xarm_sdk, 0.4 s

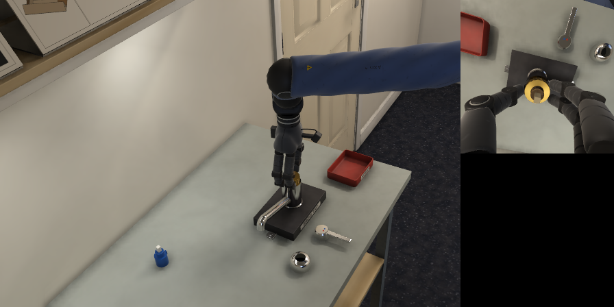R 862 -104 993, 0 0 -100, -66 75 0, 45, tips 0 -36 177, 15 31 178, -15 31 178. Camera -96 406 1896, 75 -27 -60, -41 -91 -10
arm.set_servo_cartesian([862.5, -104.3, 992.6, -180.0, 0.0, -138.9])
arm.set_gripper_position(249)
arm.move_thumb(0.0, -36.0, 177.0)
arm.move_index(15.2, 31.1, 178.0)
arm.move_middle(-15.2, 31.3, 177.7)

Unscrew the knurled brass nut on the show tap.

arm.set_servo_cartesian([862.3, -104.2, 992.1, -180.1, 0.0, -134.8])
arm.set_gripper_position(197)
arm.move_thumb(0.0, -27.4, 174.8)
arm.move_index(15.2, 24.4, 177.0)
arm.move_middle(-15.2, 24.5, 176.9)
